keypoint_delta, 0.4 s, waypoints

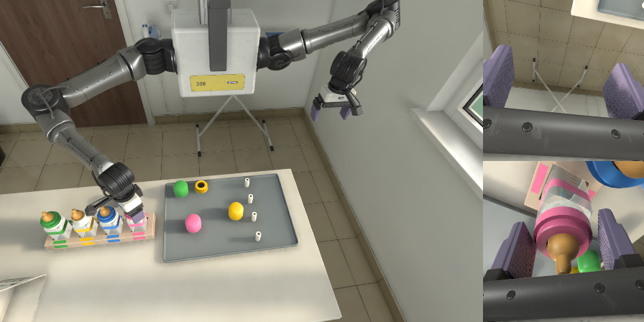R -319 806 464, 0 100 0, -72 0 69, 66. L 323 571 710, 0 100 0, -99 0 -15, 94. Base. Camera 940, 4 76 65, 100 -5 0

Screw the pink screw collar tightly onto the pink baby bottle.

R500499499523500574477500427 L500500500 B500500500
